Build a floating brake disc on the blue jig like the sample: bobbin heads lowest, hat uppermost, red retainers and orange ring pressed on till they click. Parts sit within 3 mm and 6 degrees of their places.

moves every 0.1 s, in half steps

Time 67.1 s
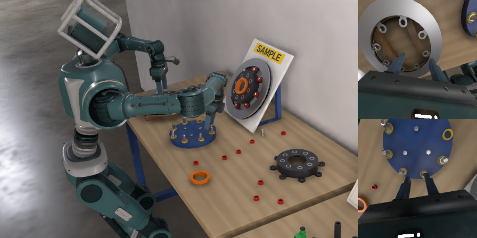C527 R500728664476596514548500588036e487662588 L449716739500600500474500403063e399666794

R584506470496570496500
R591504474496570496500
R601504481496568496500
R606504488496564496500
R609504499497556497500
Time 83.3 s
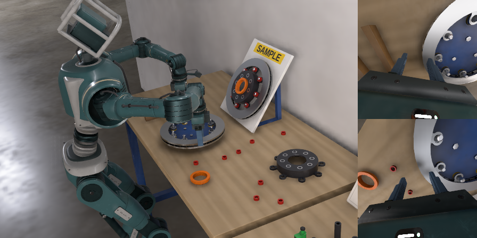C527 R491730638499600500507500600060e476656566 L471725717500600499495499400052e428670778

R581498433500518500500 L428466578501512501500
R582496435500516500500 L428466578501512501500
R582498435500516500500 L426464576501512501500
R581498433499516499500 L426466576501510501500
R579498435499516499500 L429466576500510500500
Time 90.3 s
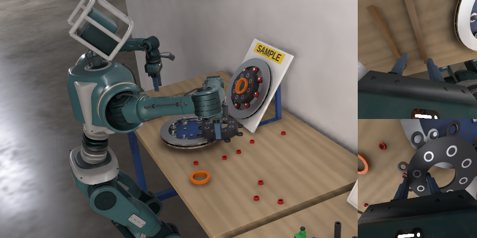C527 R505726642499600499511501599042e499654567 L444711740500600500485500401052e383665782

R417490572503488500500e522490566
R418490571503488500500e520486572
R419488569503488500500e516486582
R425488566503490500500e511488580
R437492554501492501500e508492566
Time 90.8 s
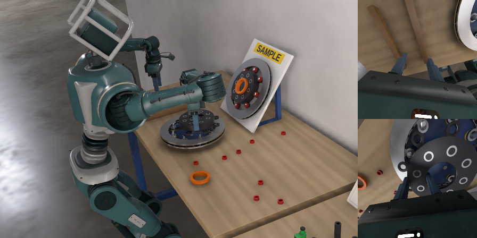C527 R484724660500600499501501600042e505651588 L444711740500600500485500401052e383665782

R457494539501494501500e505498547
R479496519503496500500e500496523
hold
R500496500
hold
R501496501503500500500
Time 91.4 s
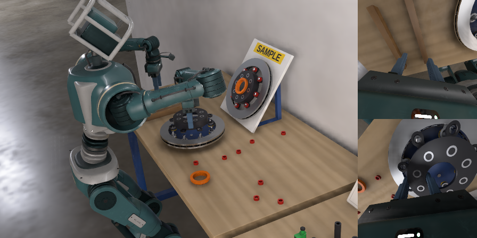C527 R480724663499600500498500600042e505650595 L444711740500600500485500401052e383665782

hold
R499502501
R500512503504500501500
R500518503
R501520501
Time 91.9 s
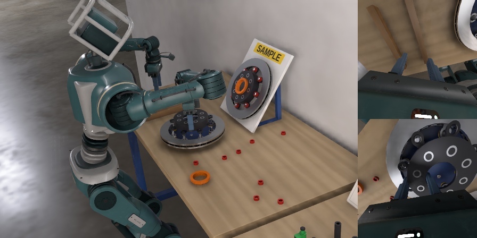C527 R480726664499600501498499600042e505651594 L444711740500600500485500401052e383665782

R500520503
R499520501
R499520501
R500520500
R500514500
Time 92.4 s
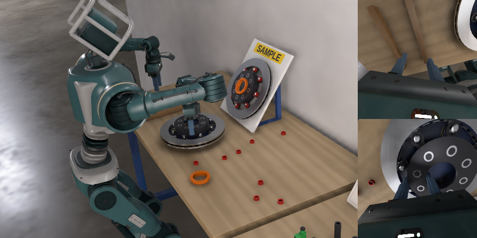C527 R480733664499600501498499600042e506655596 L444711740500600500485500401052e383665782

hold
hold
R500504500500500500514
hold
hold
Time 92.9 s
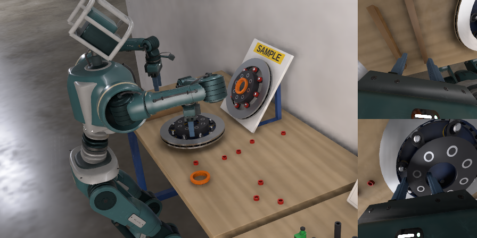C527 R480733664498600500498500600054e506655596 L444711740500600500485500401052e383665782

hold
R500496500
R500482500
R504464499500502500486
R522450485500506500500
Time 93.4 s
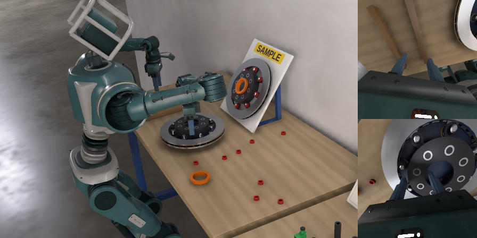C527 R480730664499600501499499600056e506654595 L444711740500600500485500401052e383665782

R545452468500512500500
R566476455500518500500
R575504448500520500500
R581522445500520500500e487508435
R581526445500520500500e486510442
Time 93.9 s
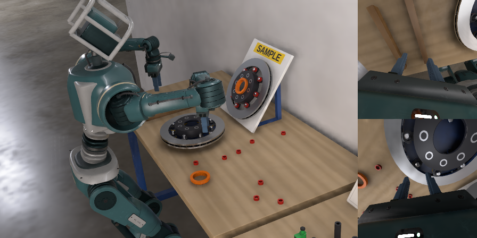C527 R497726653499600501514499599042e503653579 L444711740500600500485500401052e383665782

R581526445499522499500
R581528445499522499500
R580528446499520499500
R573526451499518499500
R557520461500516500500
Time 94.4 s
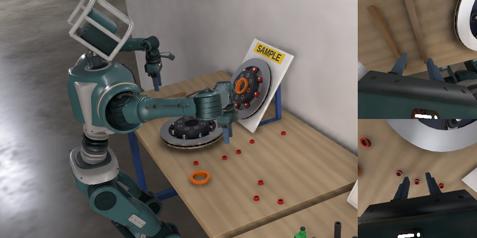C527 R518733639499600500532500595042e500657568 L444711740500600500485500401052e383665782

R540512472500510500500
R521506487
R507502496499502499500
hold
hold
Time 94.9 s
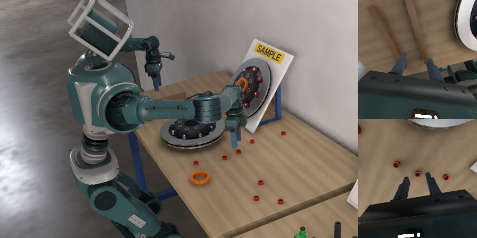C527 R523735635499600500537500593042e500659566 L444711740500600500485500401052e383665782

R503518500501500499494
R507538498
R507548496
R504542499500500500470
R500526500
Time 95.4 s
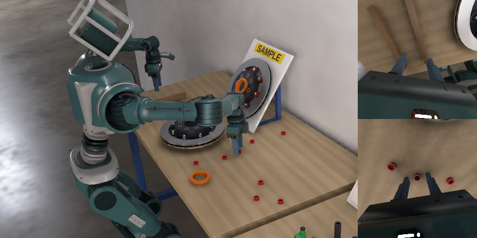C527 R524743635500600501537500593042e500662567 L444711740500600500485500401052e383665782

R500510500
hold
hold
hold
hold
hold
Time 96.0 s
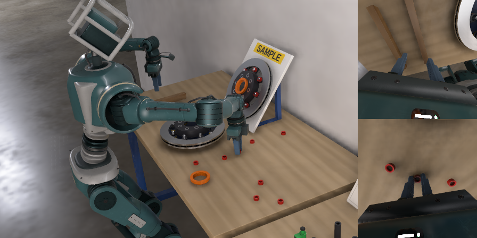C527 R524745635500600501537499593019e500663567 L444711740500600500485500401052e383665782

R499484501
R494466506500500500490e500482503
R479456530e505474515
R463456553e511474532
R452462570
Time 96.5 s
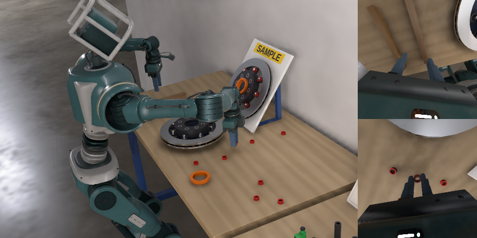C527 R520737640500600501537499593018e501658570 L444711740500600500485500401052e383665782

R448470575
R446476579
R445478577
R446478576
R450480572
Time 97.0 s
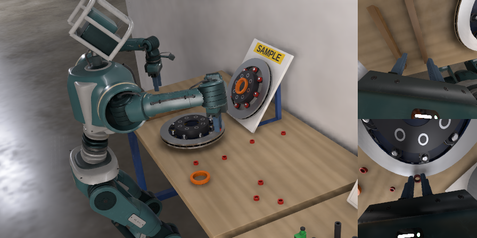C527 R506730660500600500537500593018e505655587 L444711740500600500485500401052e383665782

R461484557
R472490537
R488496519
hold
R500500500
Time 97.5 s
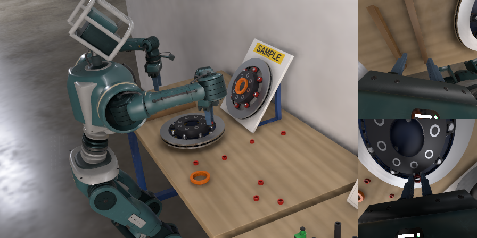C527 R500727669500600501537499593018e506654596 L444711740500600500485500401052e383665782

hold
R500502500
R500510500e500498503
R501518499
R501522499
R500524500
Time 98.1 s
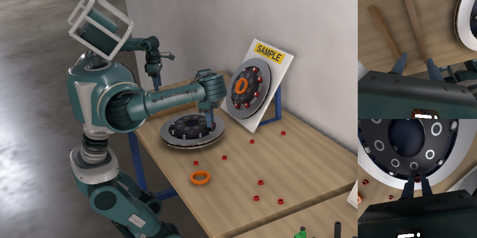C527 R500731669500600501537499593018e506655596 L444711740500600500485500401052e383665782

R500524500
R499524499
R500516500
hold
hold
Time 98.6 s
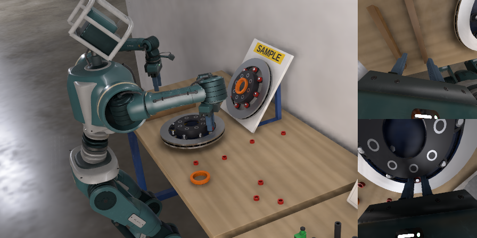C527 R500734669500600501537499593018e506657596 L444711740500600500485500401052e383665782

hold
R497502500
R497496500
hold
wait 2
R499496501500500500514
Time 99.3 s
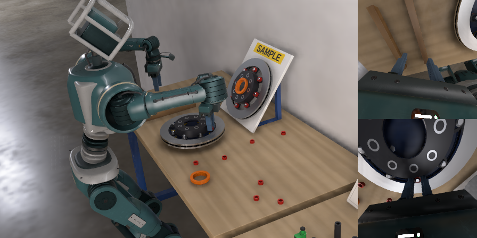C527 R500734669500600501537499593018e506657596 L444711740500600500485500401052e383665782

R499496501500500500511
hold
hold
R503490497
R508470494500498500500
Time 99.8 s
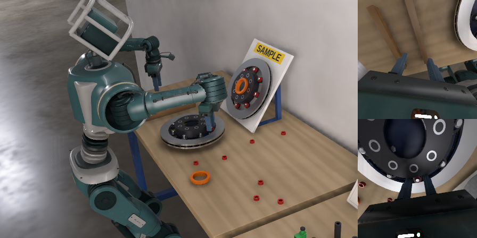C527 R500733669500600501537499593029e506656596 L444711740500600500485500401052e383665782

R532466484500492500513
R570482468500486500500
R595504456499482501500
R604518453499480501500
R604524453499480499500
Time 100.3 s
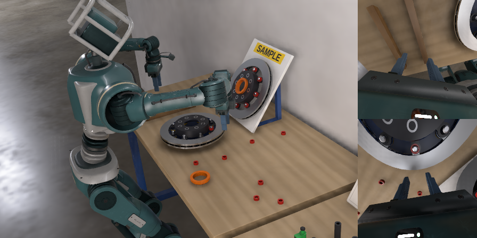C527 R518730661499600500525500597042e506657588 L444711740500600500485500401052e383665782

R601524453500480497500
R588520460501484499500
R569516469500488500500
R541508481499492499500
R515502493
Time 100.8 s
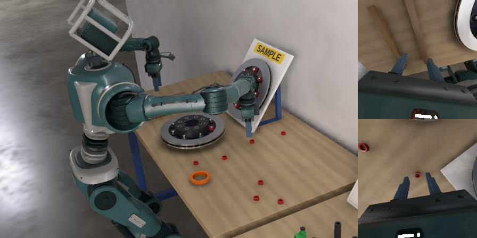C527 R538735651499600500512500599042e506661586 L444711740500600500485500401052e383665782

R504500499
hold
hold
hold
R504520501500500500494e500500506
R507538501
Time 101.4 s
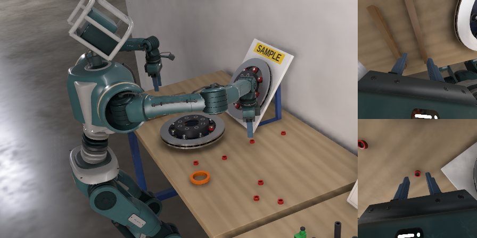C527 R539736651500600500512500599042e506661586 L444711740500600500485500401052e383665782

R506546500501500501500
R503542500501500501476
R501528499
R500512500
hold
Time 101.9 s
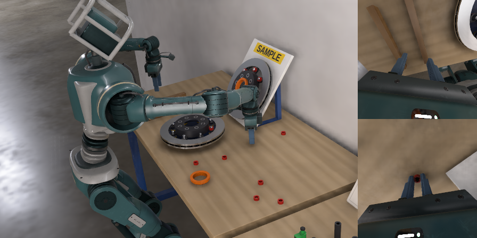C527 R540745651499600500512500599018e506665588 L444711740500600500485500401052e383665782

hold
R496480504500498500500
R487460510500494500490
R462450533501486499500
R436458555500476500500
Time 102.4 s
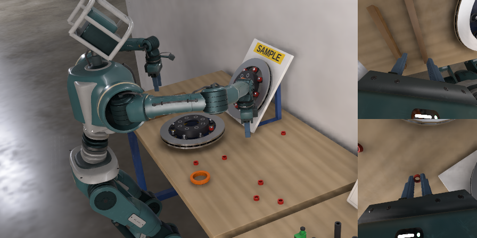C527 R534737656500600501504499600017e506662588 L444711740500600500485500401052e383665782

R419468569499470499500
R415474574500468500500
R415478574500468500500
R417478572499470501500
R417478572500470500500
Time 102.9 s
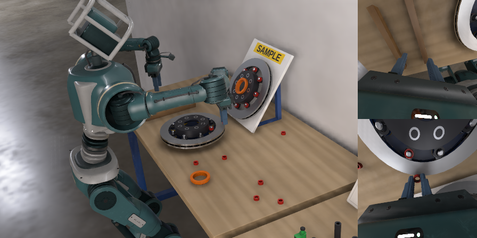C527 R512730675500600500476500597017e507658600 L444711740500600500485500401052e383665782

R419480569501470501500e494486561
R435484556501476501500e493486554
R455490538500484500500
R476494519500490500500
hold
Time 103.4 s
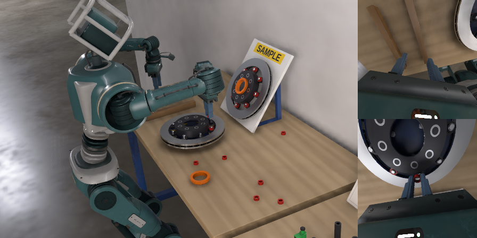C527 R499727686500600501460500592017e505655612 L444711740500600500485500401052e383665782

hold
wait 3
R501502501
hold
R501500501
hold
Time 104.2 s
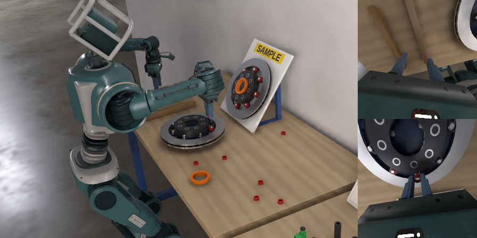C527 R500727686500600501460499592017e505655612 L444711740500600500485500401052e383665782

hold
R499510499
R499520499
R499524499
R500522500501502501500
R500524500
